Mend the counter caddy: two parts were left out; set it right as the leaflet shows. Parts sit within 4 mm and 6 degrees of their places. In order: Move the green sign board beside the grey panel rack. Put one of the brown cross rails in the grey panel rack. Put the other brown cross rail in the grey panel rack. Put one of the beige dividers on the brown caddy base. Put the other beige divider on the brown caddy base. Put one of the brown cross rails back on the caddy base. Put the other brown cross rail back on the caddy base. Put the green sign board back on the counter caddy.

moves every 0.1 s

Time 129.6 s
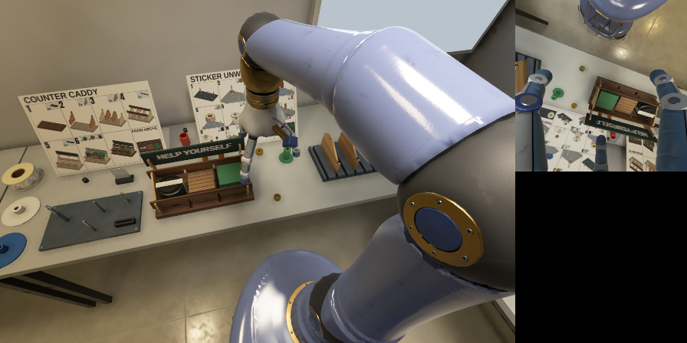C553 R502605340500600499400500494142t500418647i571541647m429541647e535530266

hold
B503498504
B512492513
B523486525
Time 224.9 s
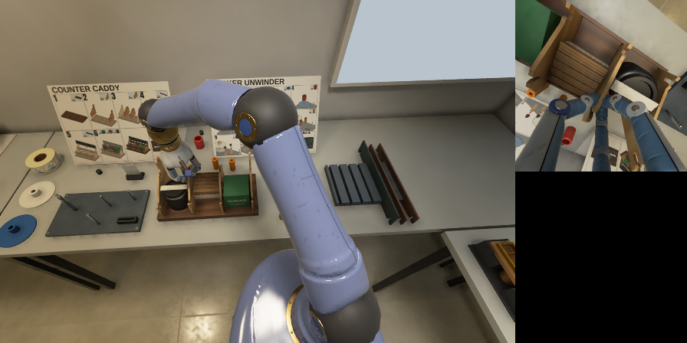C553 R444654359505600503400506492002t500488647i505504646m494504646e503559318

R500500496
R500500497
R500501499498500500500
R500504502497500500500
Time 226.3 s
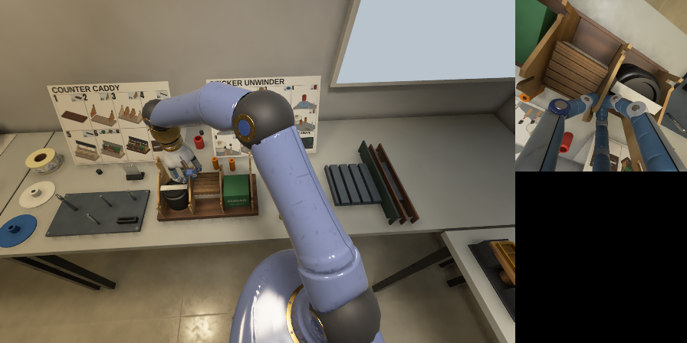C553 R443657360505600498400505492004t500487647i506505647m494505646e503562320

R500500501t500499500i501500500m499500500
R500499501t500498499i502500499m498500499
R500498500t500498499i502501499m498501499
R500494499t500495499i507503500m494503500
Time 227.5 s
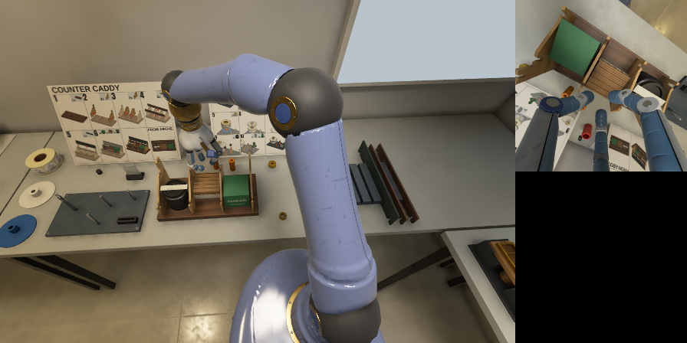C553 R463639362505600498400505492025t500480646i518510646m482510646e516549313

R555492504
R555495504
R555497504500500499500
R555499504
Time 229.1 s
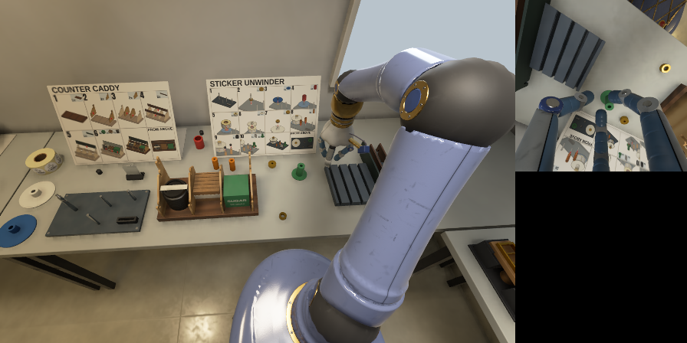C553 R560643370505600499400505493025t500480646i518510646m482510646e552539299

R554509504
R554511503
R553511503
R553512504
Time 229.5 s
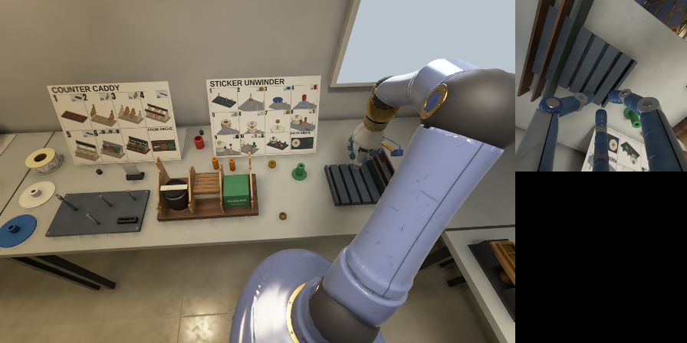C553 R581647371505600499400505493025t500480646i518510646m482510646e562544303

R553513504501500499500e528516507
R552515503
R552517503
R551519504
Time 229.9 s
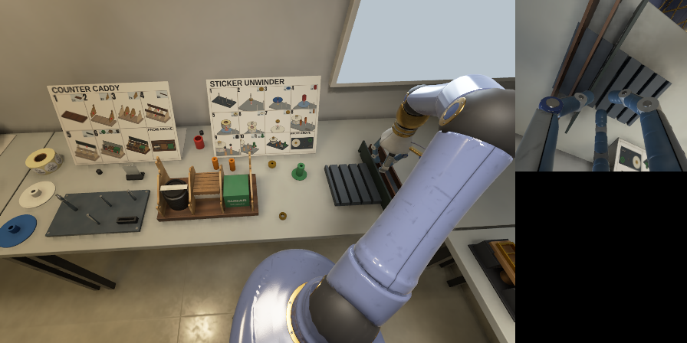C553 R607655373505600499400505493025t500480646i518510646m482510646e574552307

R549521504
R543524503501501499500
R535525502
R522522502
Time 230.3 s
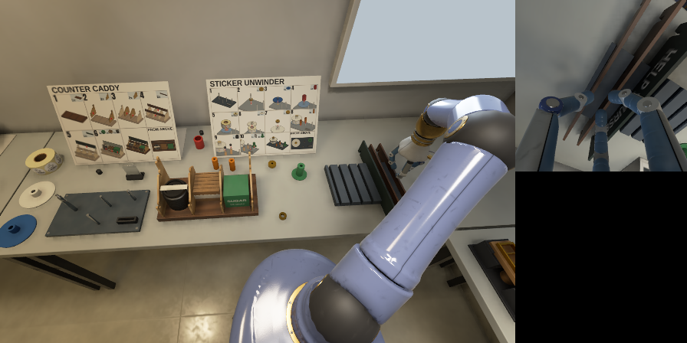C553 R625666374505600500400505494025t500480646i518510646m482510646e585564311

R510518501
R502510501
hold
R500500500
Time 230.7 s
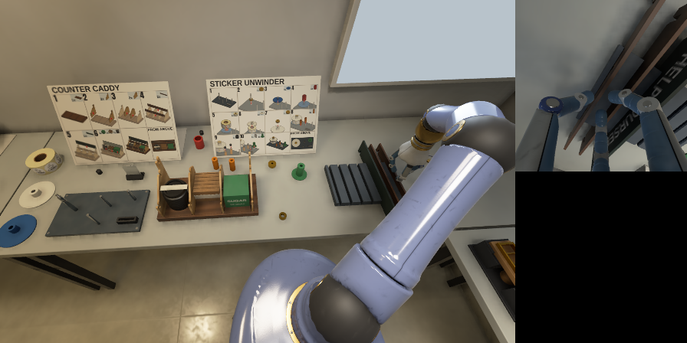C553 R626669375505600500400505494025t500480646i518510646m482510646e587568313

hold
R499501500
R498507501
R498513502t500502500i498499500m502499500
R499516502t500504500i496498500m504498500
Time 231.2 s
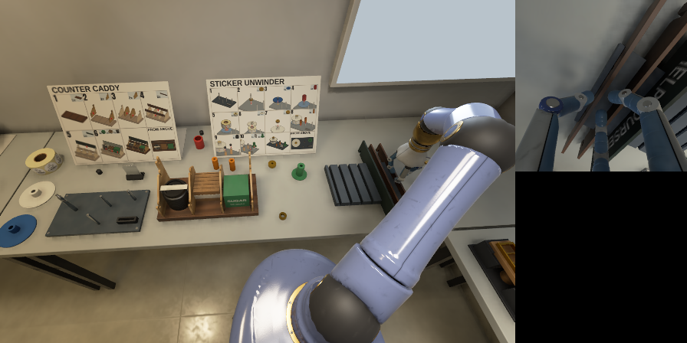C553 R625673375505600500400505494024t500480646i517510646m482510646e588569313

R500514501t500504500i496498500
R500508500t500504500i496498500m504498500
Rt500504500i496497500m504497500
Rt500504500i496497500m504497500
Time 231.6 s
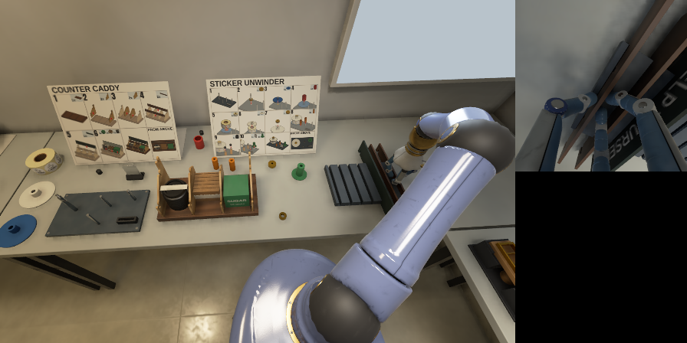C553 R625677375505600500400505494014t500485646i513507647m487508647e588571315

Rt500504500i496497500m504497500
Rt500499500i498499500m505497500
Ri500500499m505497500
Rm505497499
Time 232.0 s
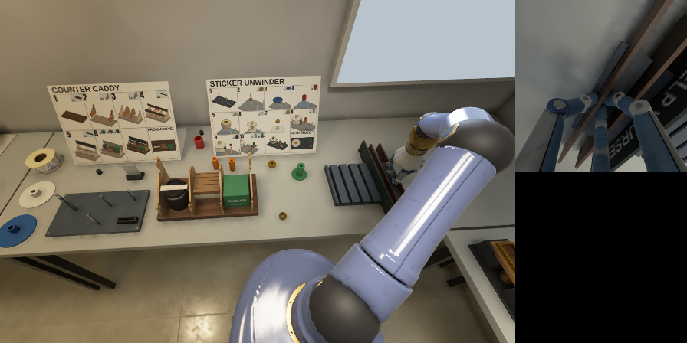C553 R625676375505600500400505494009t500485647i510506647m491505647e588571315

Rt500502499i498499499m502498498
Rt500508496i491494495m508495494
R500498500t500514493i484490490m515491489
R500492500t500517491i481489487m518488486
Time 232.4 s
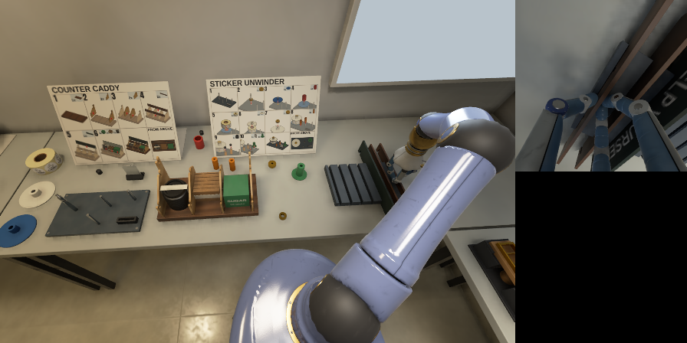C553 R625676375505600500400505494003t500487646i507504645m495504645e588571314

R500485500t500516492i483490488
R500483499
R500484499
R500490500
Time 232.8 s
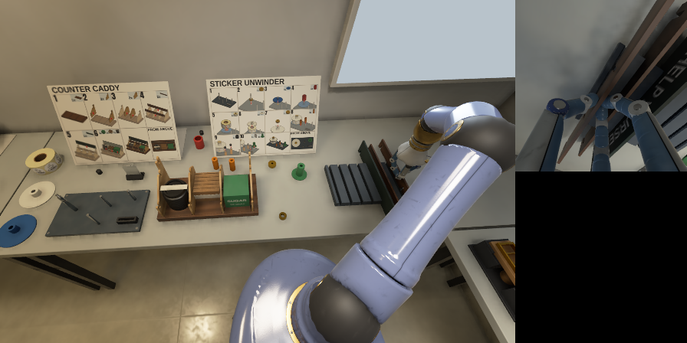C553 R626670375506600500400506494002t500487646i506504644m495504645e587568313

hold
hold
hold
R497491499
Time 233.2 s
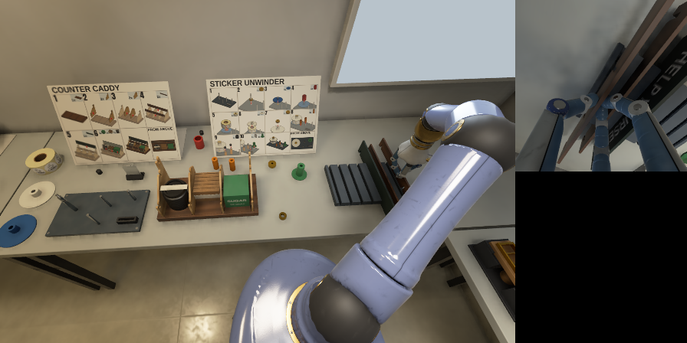C553 R625669375505600500400505494002t500487646i506504644m495504645e587568313

R492481499500502500500
R481474497500505500500
R470472495500508500500
R460473492500510501500
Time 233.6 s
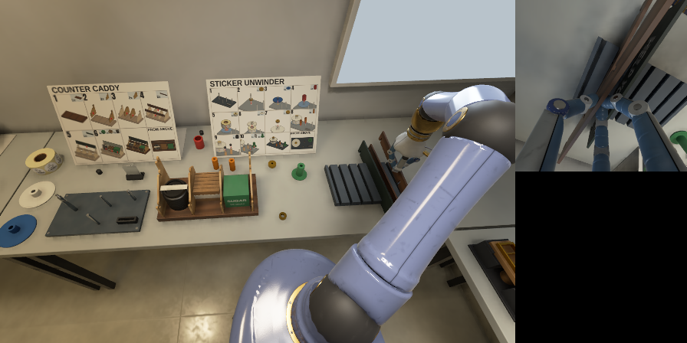C553 R615657374506600500400506503002t500487646i506504644m495504645e581559309

R454475491500512501500
R452479491499513501500
R450482491499513501500
R449484491499514501500
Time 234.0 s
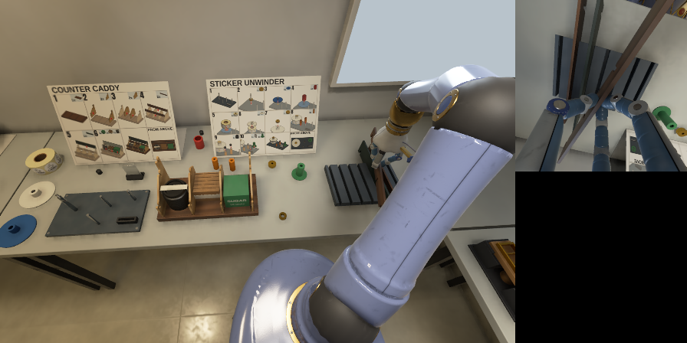C553 R594648369506600499403506522002t500487646i506504644m495504645e567547304

R448485491499514501500
R448487491500514501500
R447489490500514501500
R447490490499514501500
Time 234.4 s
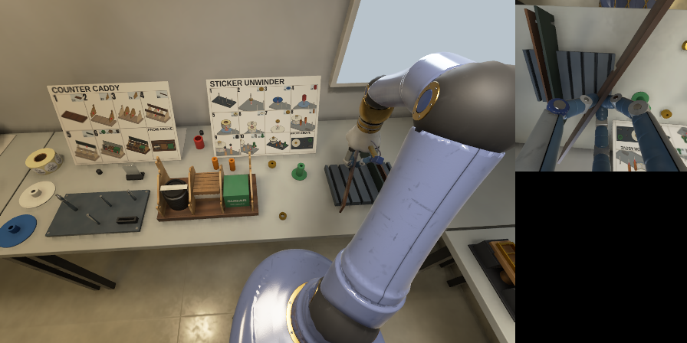C553 R574644365505600499409505540002t500487646i506504644m495504645e555539298

R447491491499514501500
R447492491499514501500
R447492490499514501500
R447493490500514501500
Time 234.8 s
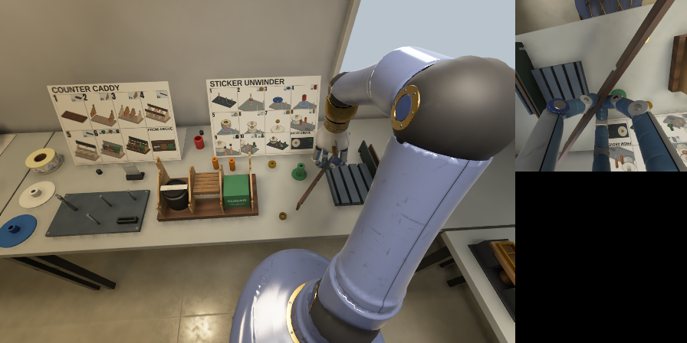C553 R548639360505600497421506561002t500487646i506504644m495504645e545535293

R447494490500514501500
R447494491499514501500
R447495490499514501500
R447496490500514501500
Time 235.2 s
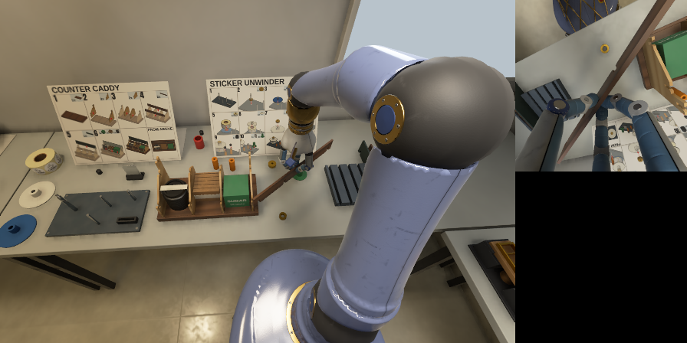C553 R525637355504600496436506577002t500487646i506504644m495504645e539534289

R447497490500514501500
R447498491500514501500
R447499491500514501500
R447500490500514501500
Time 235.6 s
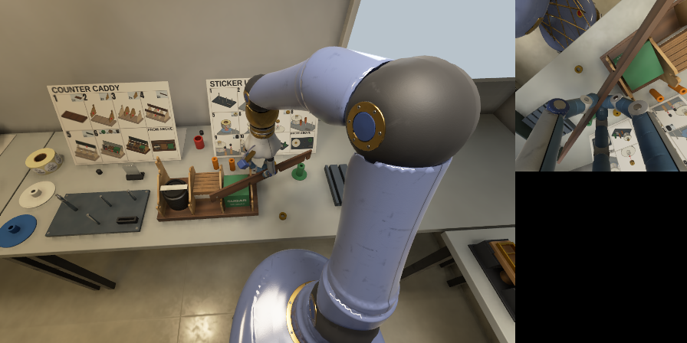C553 R501636351503600495454506589002t500487646i506504644m495504645e533534290

R447501490500514502500
R447503490500514502500
R448505490500514501500
R449508491500514501500
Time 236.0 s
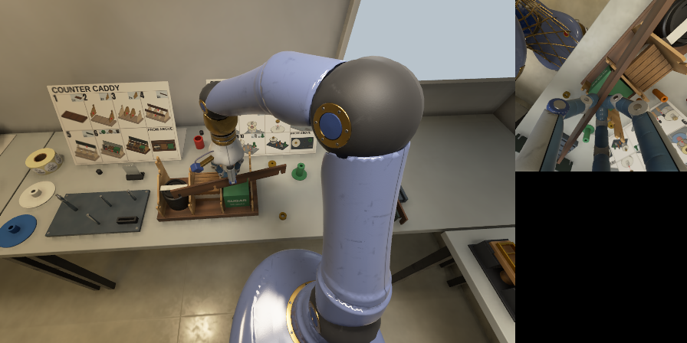C553 R481638346502600495472505596002t500487646i506504644m495504645e526537294

R450511491500513501500
R455515492500512501500
R464519493500510501500
R477519496500506501500
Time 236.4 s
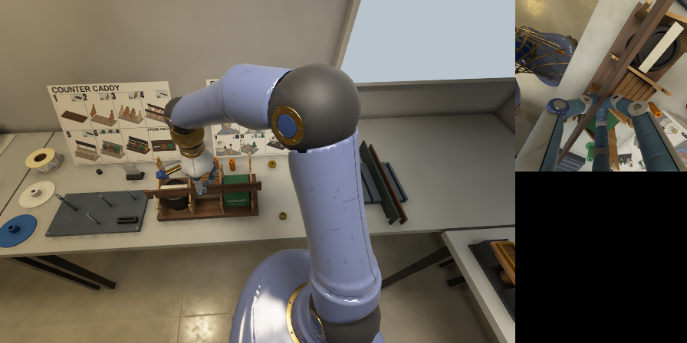C553 R461644342501600494490506599002t500487646i506504644m495504645e516542301

R489516498500503501500
R497509500
hold
hold
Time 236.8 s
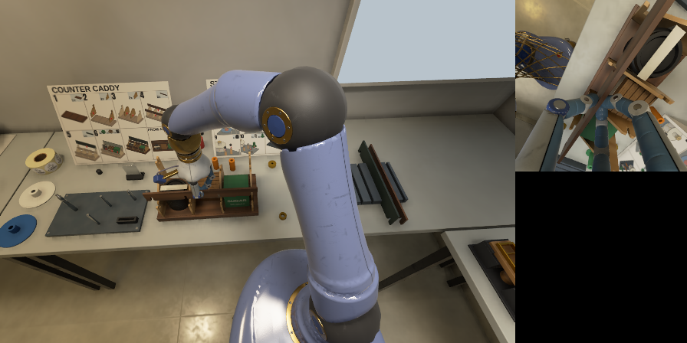C553 R458649342500600494493506600002t500487646i506504644m495504645e513544303

hold
R500508501
R501515502
R501516502
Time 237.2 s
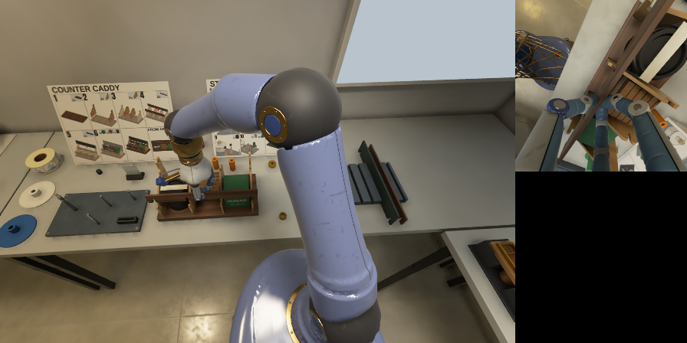C553 R459653343500600494493506600002t500487646i506504644m495504645e513545304

R500513500
R500512499
R500511500
R501510500
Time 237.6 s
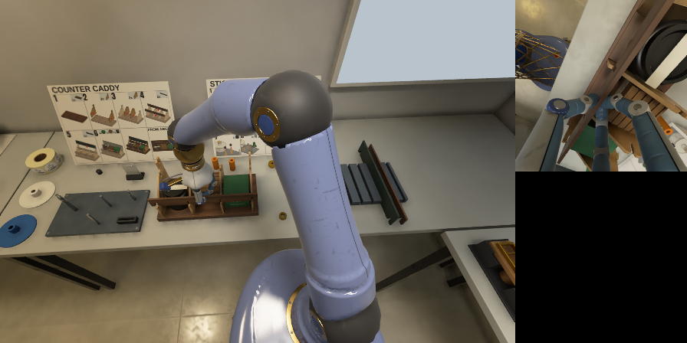C553 R459659343500600494492506600002t500487646i506504644m495504645e511547307

R500510500
R500510500
R500511500
R500512500
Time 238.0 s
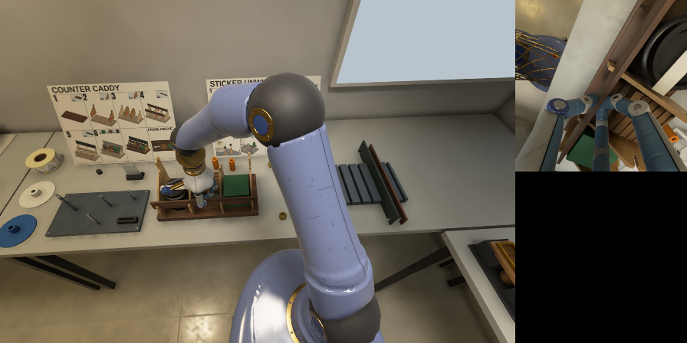C553 R458664343500600494492506600002t500487646i506504644m495504645e509549309

R501512500
R501507500
hold
R500499499
hold
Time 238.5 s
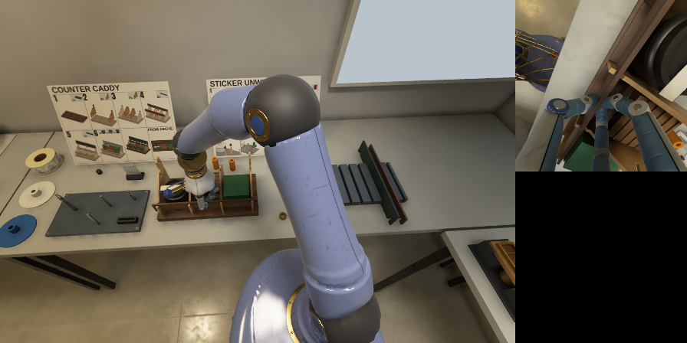C553 R459666342500600494492506600002t500488646i506504644m495504645e509550310

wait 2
Rt500513493i486491490m515490489
R500499500t500506497i495496496m505496495
R500498500t500498500i505502501m494502500
Rt500495501i509504502m490504502
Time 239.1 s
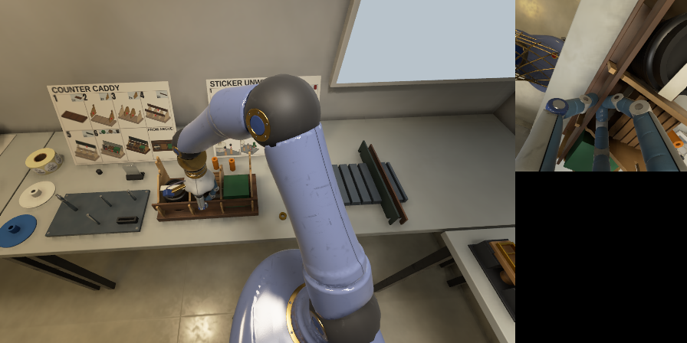C553 R459666342500600494492506600007t500486646i508506645m492506645e509550310

R500498500t500495501i509504502m490504502
R500497500m492503502
R500494500t500499500m497501501
R500490500
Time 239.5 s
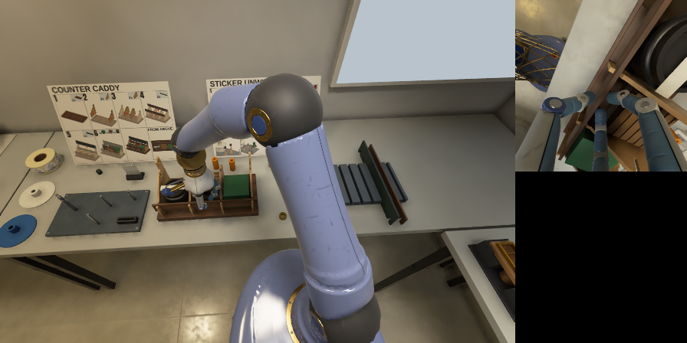C553 R459664342500600494492506600021t500482647i516509646m484509647e509549309

R500486500m501500500
R501482502t500497500i502501500m499501499e508494497
R500476513
R499473527501500500500t500498500
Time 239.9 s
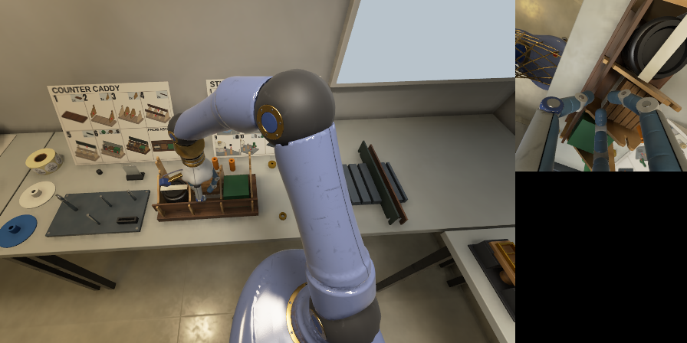C553 R458655347500600495492505600024t500479647i517510646m483509646e512547308

R498480539502500499500m499501500
R497488546
R497497549502500499500
R498504548
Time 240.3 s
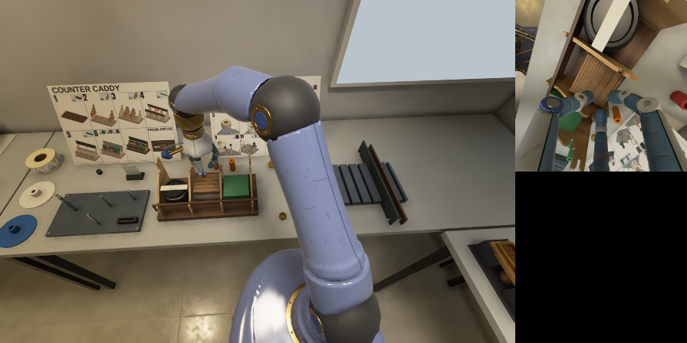C553 R457651367501600497492503600025t500479647i517510646m483510646e510553315

R498512543502501500500
R498520536
R498523521502500500500
R499523508
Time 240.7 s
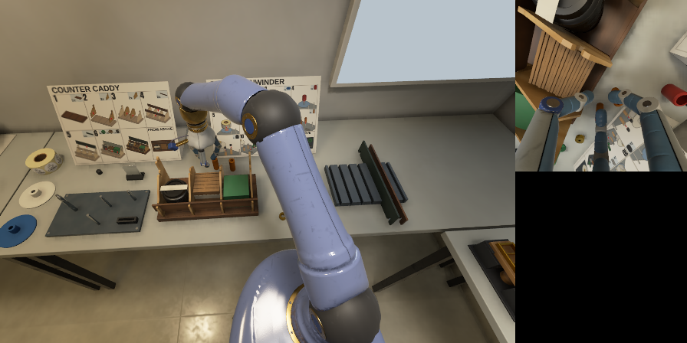C553 R456658379501600498493502600025t500479647i517510646m483510646e506565324

R500519500
R501514495
R501507491
R501502488
